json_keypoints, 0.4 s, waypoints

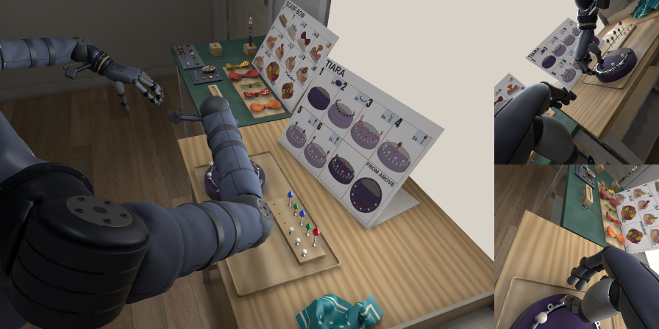R 600 98 76, 3 -5 -100, 79 61 0, 14, tips 15 33 124, 24 62 125, 7 62 125, -10 40 66, -21 39 59. L 545 365 146, 15 -31 -94, -41 85 -35, 96, tips 15 12 123, 21 -106 124, 4 -106 125, -13 -107 122, -28 -104 102. Base. Camera 7 -477 738, 59 47 -66, 63 -78 1
{"right": {"points": [595.8, 103.8, 196.0, 586.0, 87.8, 76.3, 613.0, 108.8, 76.2], "thumb": [15.2, 32.6, 124.0], "index": [24.1, 61.8, 125.1], "middle": [6.7, 61.9, 125.3], "ring": [-9.6, 39.7, 65.8], "little": [-21.4, 39.0, 59.5]}, "left": {"points": [527.2, 402.3, 258.8, 521.5, 413.9, 126.2, 568.8, 315.9, 166.3], "thumb": [15.0, 12.0, 123.1], "index": [21.1, -105.7, 124.2], "middle": [4.0, -106.2, 125.3], "ring": [-12.6, -106.9, 121.5], "little": [-28.2, -104.4, 102.2]}, "base": [0.0, 0.0, 0.000]}

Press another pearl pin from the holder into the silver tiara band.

{"right": {"points": [596.2, 102.2, 200.6, 584.4, 85.9, 80.8, 615.4, 107.8, 80.8], "thumb": [19.2, 28.6, 126.0], "index": [24.1, 61.4, 125.1], "middle": [6.7, 61.1, 125.3], "ring": [-9.6, 39.8, 65.9], "little": [-21.3, 39.3, 59.2]}, "left": {"points": [529.4, 403.0, 257.7, 523.5, 414.5, 125.1, 570.8, 316.5, 165.2], "thumb": [15.0, 11.9, 123.1]}}
